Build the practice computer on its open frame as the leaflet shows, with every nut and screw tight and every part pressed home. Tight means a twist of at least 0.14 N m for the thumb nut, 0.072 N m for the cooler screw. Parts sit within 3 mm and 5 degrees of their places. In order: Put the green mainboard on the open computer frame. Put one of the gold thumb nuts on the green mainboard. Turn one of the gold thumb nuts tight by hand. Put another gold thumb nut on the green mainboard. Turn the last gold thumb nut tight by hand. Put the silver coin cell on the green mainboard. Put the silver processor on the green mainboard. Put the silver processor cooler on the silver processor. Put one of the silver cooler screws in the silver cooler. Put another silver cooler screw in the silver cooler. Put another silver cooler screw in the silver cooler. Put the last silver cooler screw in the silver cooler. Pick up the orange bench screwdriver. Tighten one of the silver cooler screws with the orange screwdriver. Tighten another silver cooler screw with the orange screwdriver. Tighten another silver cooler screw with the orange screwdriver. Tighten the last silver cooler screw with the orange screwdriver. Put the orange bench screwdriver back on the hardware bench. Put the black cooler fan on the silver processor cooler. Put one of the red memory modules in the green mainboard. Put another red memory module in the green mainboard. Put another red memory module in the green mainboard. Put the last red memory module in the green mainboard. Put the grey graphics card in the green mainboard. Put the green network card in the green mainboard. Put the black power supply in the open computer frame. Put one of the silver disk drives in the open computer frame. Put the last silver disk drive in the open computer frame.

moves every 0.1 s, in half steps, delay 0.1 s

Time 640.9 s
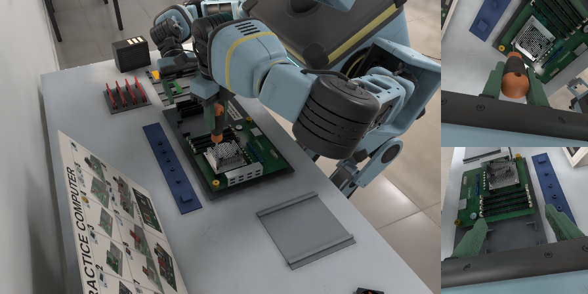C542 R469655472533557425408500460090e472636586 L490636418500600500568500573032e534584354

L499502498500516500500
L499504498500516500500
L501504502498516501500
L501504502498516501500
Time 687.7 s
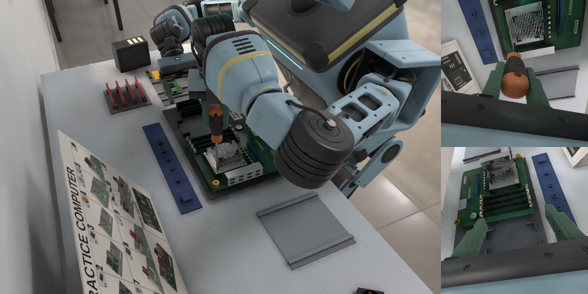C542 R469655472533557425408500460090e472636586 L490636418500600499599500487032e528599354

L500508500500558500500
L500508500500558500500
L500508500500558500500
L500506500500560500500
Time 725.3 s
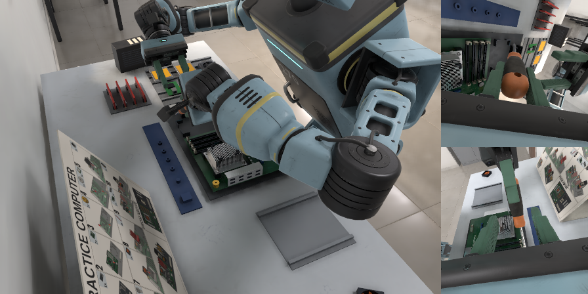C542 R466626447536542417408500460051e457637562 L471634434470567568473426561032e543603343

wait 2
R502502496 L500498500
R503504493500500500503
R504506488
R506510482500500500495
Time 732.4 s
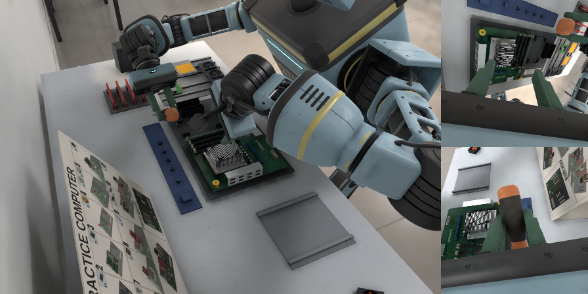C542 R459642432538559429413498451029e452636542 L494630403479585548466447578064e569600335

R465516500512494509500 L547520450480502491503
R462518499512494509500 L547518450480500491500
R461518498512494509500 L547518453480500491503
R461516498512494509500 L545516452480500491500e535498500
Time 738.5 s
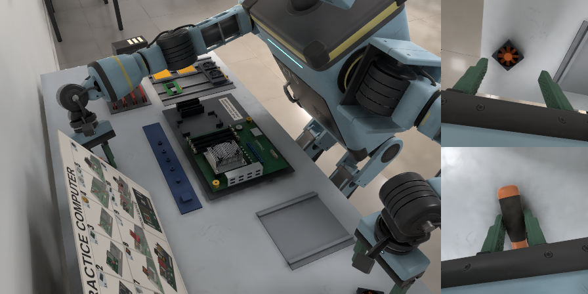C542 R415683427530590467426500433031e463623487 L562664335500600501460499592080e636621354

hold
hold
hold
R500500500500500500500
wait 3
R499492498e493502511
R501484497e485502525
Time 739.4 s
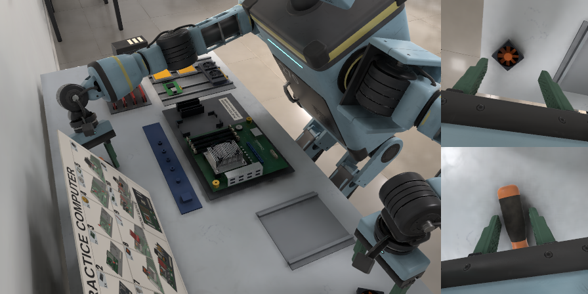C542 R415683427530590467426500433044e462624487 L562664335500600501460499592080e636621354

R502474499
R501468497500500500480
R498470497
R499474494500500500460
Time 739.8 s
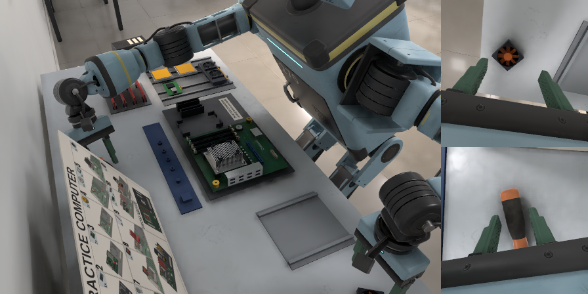C542 R414677427529590467426500433033e460622490 L562664335500600501460499592080e636621354

R500486496
hold
hold
hold
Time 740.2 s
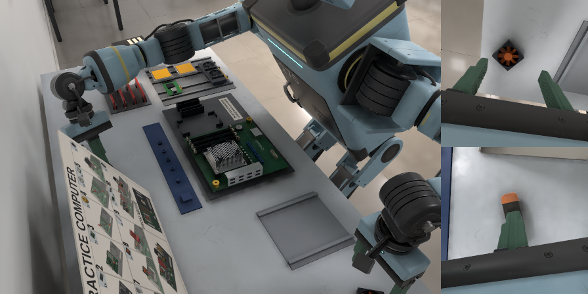C542 R414675426529590467426500433000e461620488 L562664335500600501460499592080e636621354

Re507496489
R500502500
R502502499e508496486
R500504500
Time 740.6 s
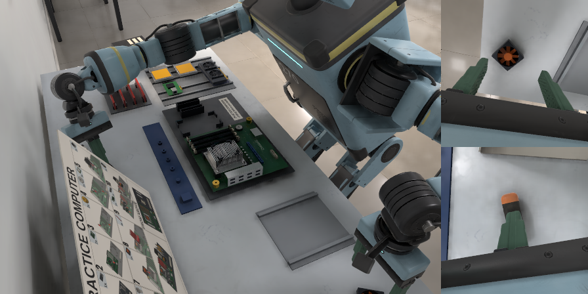C542 R414675426530590467426500433000e462619486 L562664335500600501460499592080e636621354

R500502500
R500504500e495506508
R500504500
R500504500
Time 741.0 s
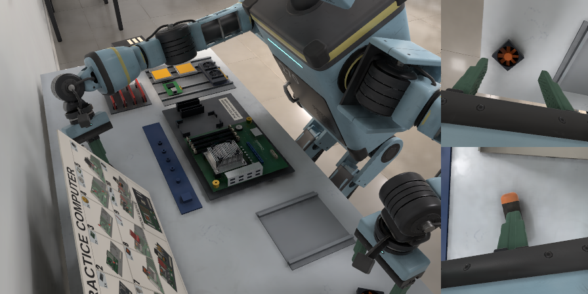C542 R414676426529590468426500433000e462620487 L562664335500600501460499592080e636621354

R500502500
R500504500e511494484
R500504500
R502504499e497504507
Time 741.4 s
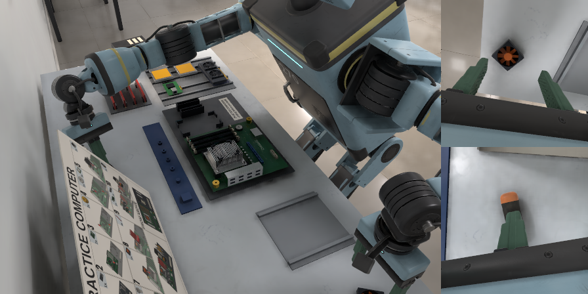C542 R414676426530590467426500433000e463619485 L562664335500600501460499592080e636621354

R500504500e488510519
R500500500e501500497
hold
hold
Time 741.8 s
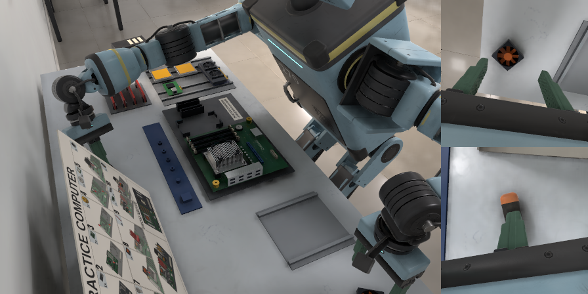C542 R415676426530590467426500433000e463620485 L562664335500600501460499592080e636621354

hold
hold
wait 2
R502502503
hold
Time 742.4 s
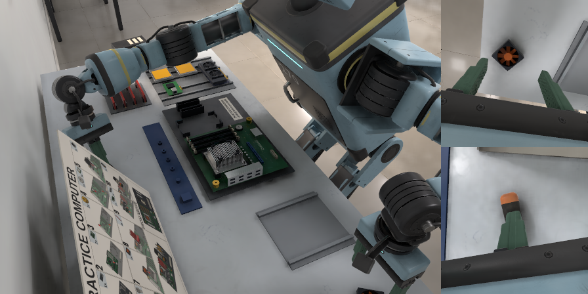C542 R415676426530590467426500433000e463619484 L562664335500600501460499592080e636621354

R502502503
hold
hold
R500494500500500500514
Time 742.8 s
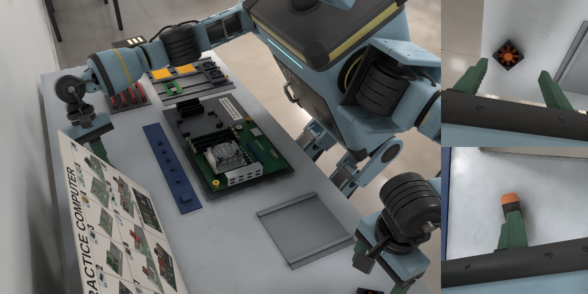C542 R415676426529590467426500433000e466618481 L562664335500600501460499592080e636621354

R498486501502500499515
R498478501
R499484503
R502492499
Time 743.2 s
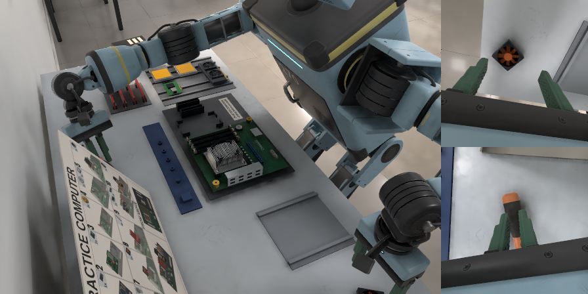C542 R415673427530590468426501433015e465616482 L562664335500600501460499592080e636621354

hold
hold
hold
R500506500500500500511
R502514499
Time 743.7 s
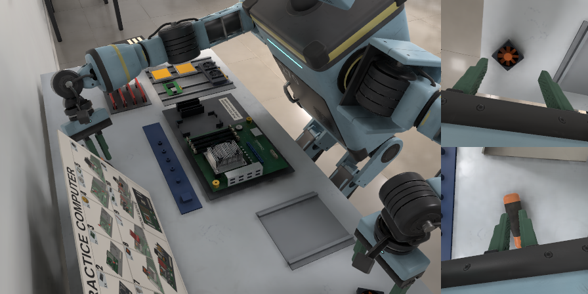C542 R415673426530590468426501433015e465616482 L562664335500600501460499592080e636621354

R502526499
R501534502500500500481
R499538503e483532529
R499538503500500500479e477536540
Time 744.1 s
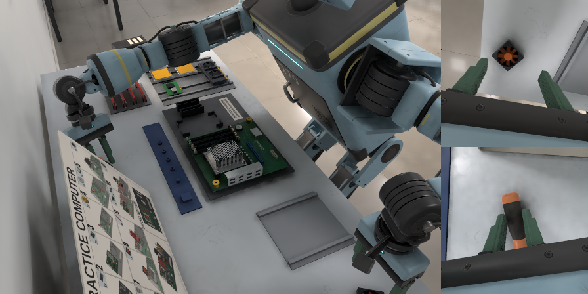C542 R415677426530590468426501433021e463620485 L562664335500600501460499592080e636621354

R499546503500500500500e498526508
R500552504e519512474
R500554504
hold
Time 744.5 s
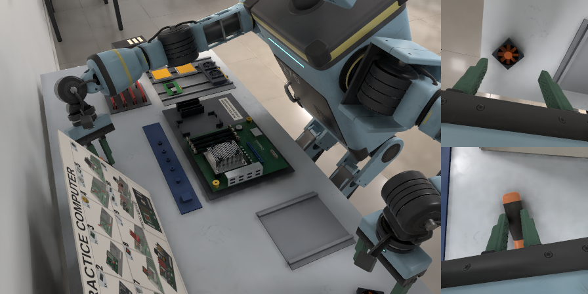C542 R415677427530589466426499432020e464620484 L563664335500600501460499592080e636621354

hold
hold
hold
hold
R499556503
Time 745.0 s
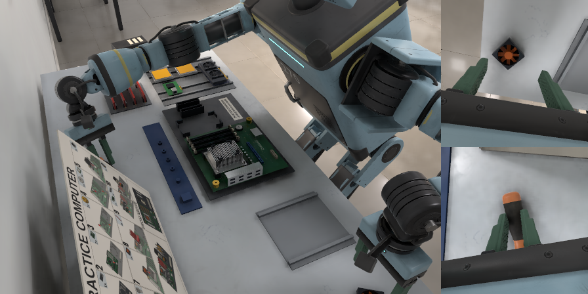C542 R415677427530589466426499432020e464620484 L563664335500600501460499592080e636621354

R499558503e488538526
R499560503
R499564503
R503564505e491540524
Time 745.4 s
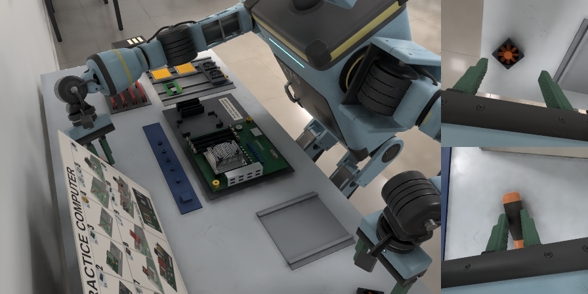C542 R415677427530589466426499432020e462621487 L563664336500600501460499592080e636621354

R505564509
R509564511
R511564514
R514562515
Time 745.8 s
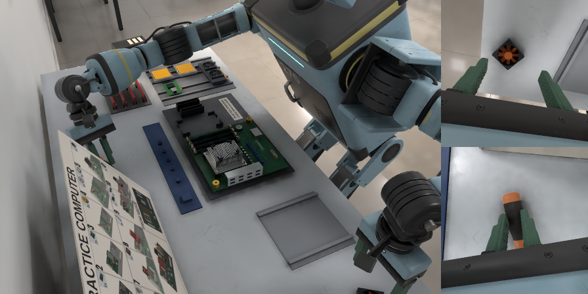C542 R416677427528589464426496433020e457626497 L563664335500600501460499592080e636621354

R518562517
R521562520
R523560523
R525560527
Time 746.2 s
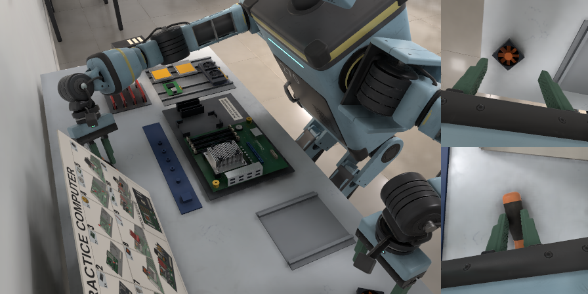C542 R416677427526589462426493433019e455629504 L562664335500600501460499592080e636621354

R525562527
R518568522
R516568518
R511570514
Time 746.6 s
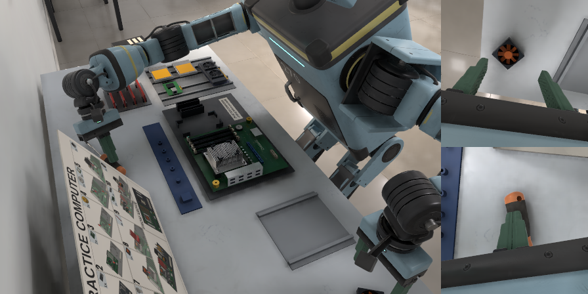C542 R421677432530589465427498432000e454631509 L563664336500600500460499592080e636621354

R489504493500500500505
hold
hold
hold
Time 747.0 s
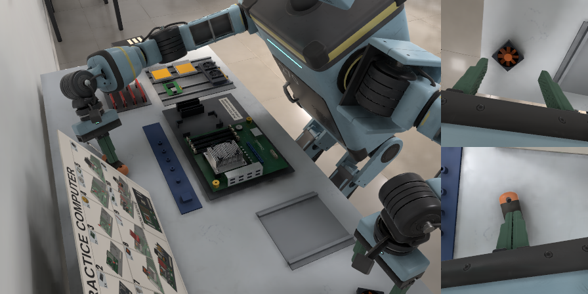C542 R419677430530589465427498432000e453630508 L562664335500600501460499592080e636621354

hold
hold
hold
hold
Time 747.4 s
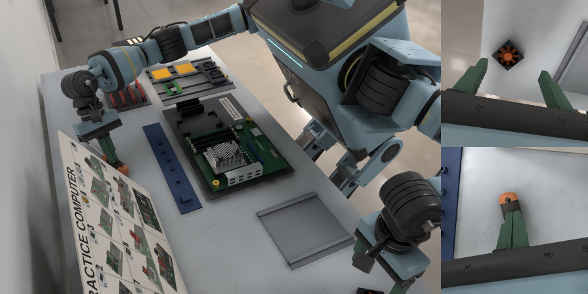C542 R419677431529589465427497432000e454630508 L562664335500600501460499592080e636621354

R500494500500500500511
R500484500500500500539
R498466501
R498458501500500500530
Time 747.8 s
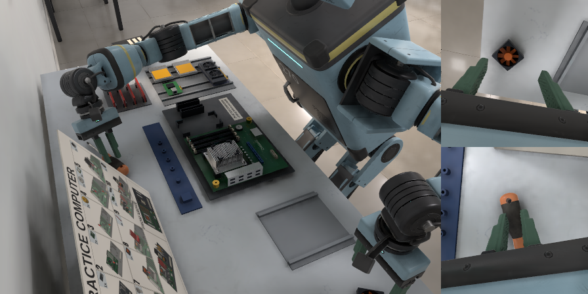C542 R419673431529589465427497432034e453628509 L562664335500600501460499592080e636621354

R500464500
R500476500
R500488500
hold
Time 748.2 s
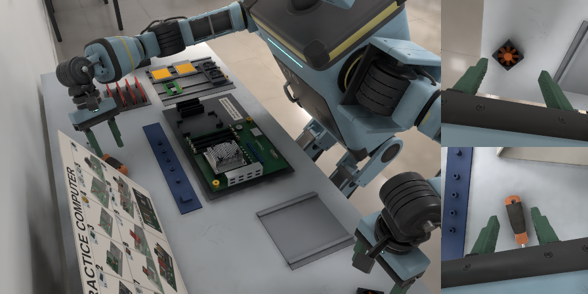C542 R419667431529589465427497432050e453625509 L562664335500600501460499592080e636621354

hold
hold
hold
R498502501
hold
R500502500
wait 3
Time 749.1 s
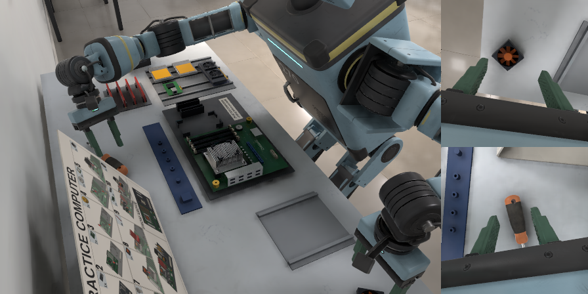C542 R419667431529589465427497432050e453625509 L562664335500600501460499592080e636621354

R500500504e495510510 Le497512499
R500498512501498502500 L502502499500502500500
R499496522502494503500 L502502499500504500500
R500488528503492505503 L500502500500506500500
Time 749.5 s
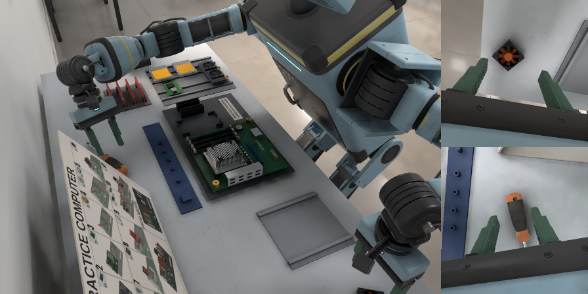C542 R419667433528590466428497431050e451626511 L562664335500600501461499592080e636623354

R501494537505490509500 L502506499500508500500
R499492545506488510494 L502506499500508500503
R498488555508486509500 L502508499500510500500
R498484562509484511494 L502508499500512500494
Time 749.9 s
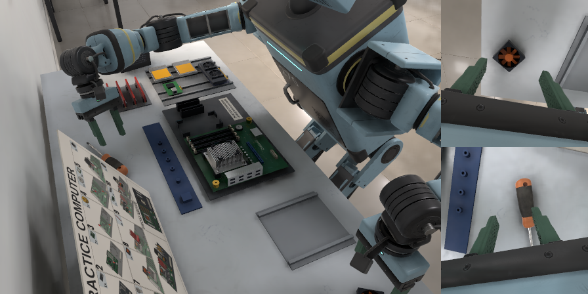C542 R419665443525593473435495424047e449626520 L562666335500600501467499595083e636622354

R497482569510482513500 L504510500500514500500
R497482572511480514500 L504510500500514500493
R498482574511480514500 L503510498500514500500
R497480576511480514497 L503510498500514500500
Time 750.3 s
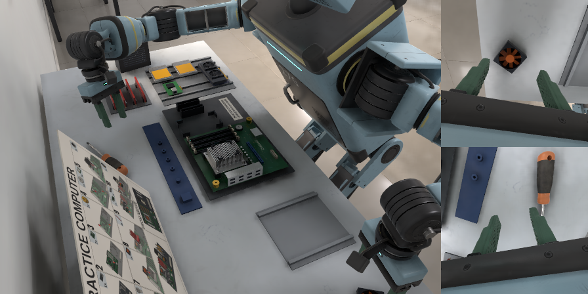C542 R419660459517597483447495415046e448623532 L563668335500600501478499597075e637622355

R494480576511480514500 L503508498500514500500
R495482573511480514500 L502508499500514500500
R496482575511480514500 L502510499500514500500e501504502
R496482575511480514497 L503510498499514498496
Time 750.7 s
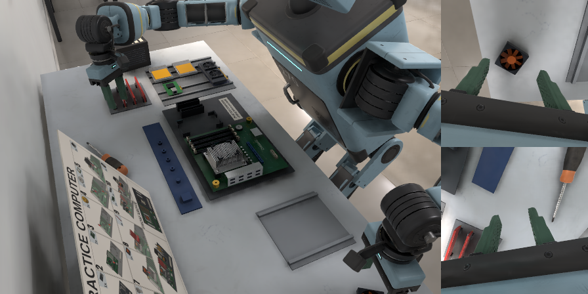C542 R418656475508599493461497408043e449620545 L564670334500600501489499599075e638622355

R497482572509478511500e510478559 L503508498499514498500
R499484568506476510500 L503508498500516500500
R502490562504474507500 L504508500500516500500
R504496556501472502500 L503508501500514500500
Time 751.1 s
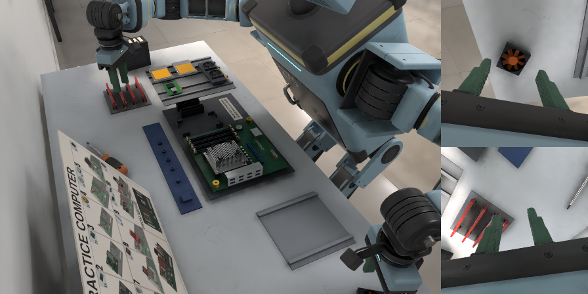C542 R418653490500600499479499402040e452617558 L565672334501600500500500600071e638623356

R504500553502472499500 L502510499500514500500
R504500553502472499500 L502510499500514500497
R504500553500472500500 L503510498500514500507
R503500555500472500500 L503510498500514500506
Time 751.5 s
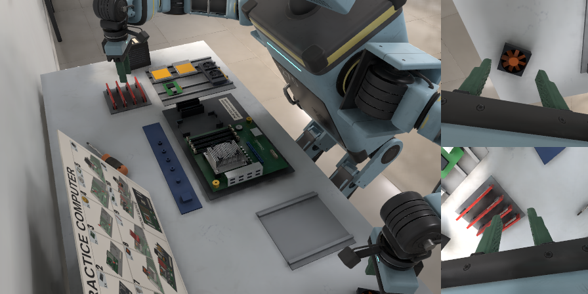C542 R419653502500600499500499400040e456617568 L565674334501600501511499599068e639622356

R502500553500472500500 L502512499500512500500
R502502553500472500500 L502516499500510500507e502508503
R502502550502474499500 L502520499498508501500
R502502546502476499500 L503522501498506501508
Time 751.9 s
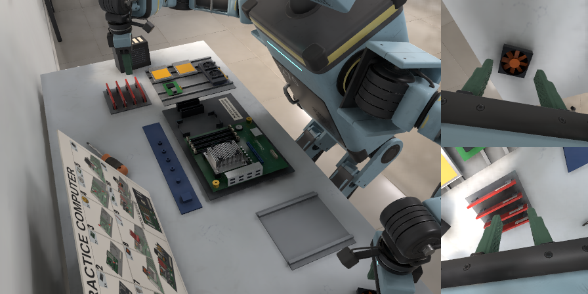C542 R420653514500600500521500402040e461616577 L565677333500600500519500598065e639623357

R502502538500478500500 L503524501
R502500534500480500500 L501524502
R502500527500486500500 L500522500
R502500522500490500500 L497516499
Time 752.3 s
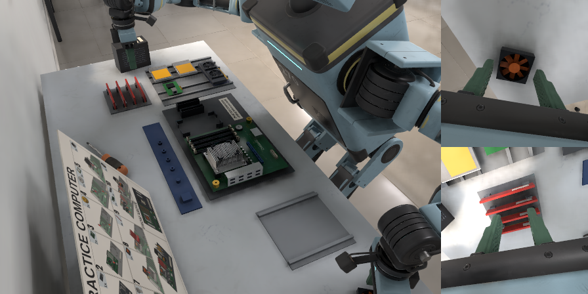C542 R420653522500600500535500406040e464616582 L566682334501600500521500598063e639623357

R502498515500492500500 L500510500
R501500509500494500500 L500506500
R500500504 L500504500
hold
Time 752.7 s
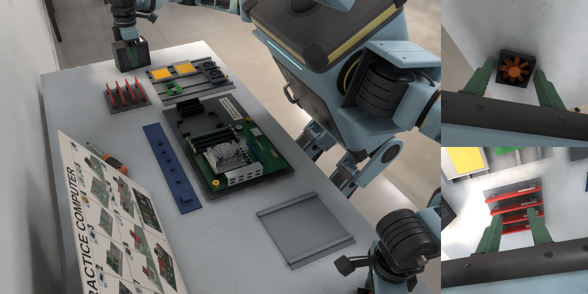C542 R420653524500600500540499408040e466616584 L566684334500600500521500598063e639622357

hold
hold
L500500500500500500472
hold
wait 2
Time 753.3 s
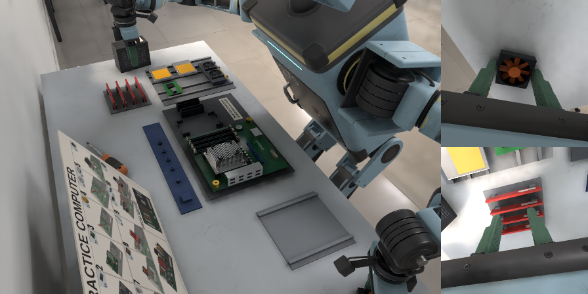C542 R420653524500600500540500408040e466616584 L566684334500600500521500598050e639622357

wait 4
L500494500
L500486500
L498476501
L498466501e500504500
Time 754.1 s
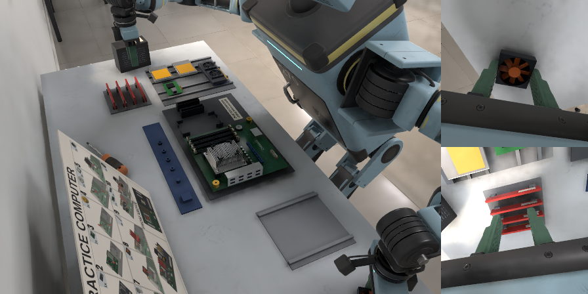C542 R420653524500600500540500408040e466616584 L566682334500600500521500598049e639622357

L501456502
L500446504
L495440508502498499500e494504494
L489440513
